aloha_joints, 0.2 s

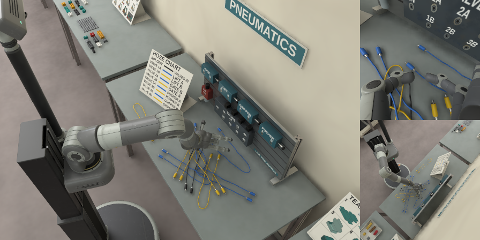R joints 16 68 28 106 -10 -28 53, 688 195 54, 56 43 -71, 72 -68 15, 23, tips 0 -24 158, 30 125 157, 0 22 160, -30 125 157. Torso joints 954. Base. Camera 298 -835 1515, 14 63 -76, 97 -24 -2
[0.279, 1.182, 0.493, 1.857, -0.169, -0.491, 0.917, 0.15, 0.000, -0.024, 0.158, 0.030, 0.125, 0.157, 0.000, 0.022, 0.160, -0.030, 0.125, 0.157, 0.954, 0.000, 0.000, 0.000]

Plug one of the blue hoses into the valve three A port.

[0.387, 1.236, 0.583, 1.824, -0.367, -0.382, 0.869, 0.15, 0.000, -0.025, 0.158, 0.030, 0.124, 0.156, 0.000, 0.022, 0.160, -0.030, 0.124, 0.156, 0.953, 0.000, 0.000, 0.000]
